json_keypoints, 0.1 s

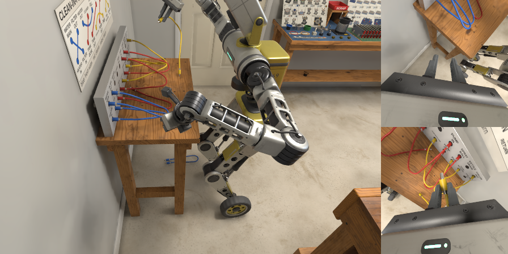R 375 -377 1136, 51 -3 -86, 71 -55 44, 16. L 393 310 1014, 24 -51 -83, -90 -43 0, 31. Base. Camera 442 920 1590, -14 -71 -69, -99 15 4
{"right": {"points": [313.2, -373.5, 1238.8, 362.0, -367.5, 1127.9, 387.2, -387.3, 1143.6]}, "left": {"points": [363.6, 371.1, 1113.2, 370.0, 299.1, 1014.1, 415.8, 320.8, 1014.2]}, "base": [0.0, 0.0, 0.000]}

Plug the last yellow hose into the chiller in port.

{"right": {"points": [320.9, -406.6, 1214.2, 376.2, -407.4, 1107.2, 389.6, -419.9, 1116.2]}, "left": {"points": [363.7, 371.1, 1113.1, 370.0, 299.1, 1014.0, 415.8, 320.9, 1014.0]}, "base": [0.1, 0.0, 0.000]}
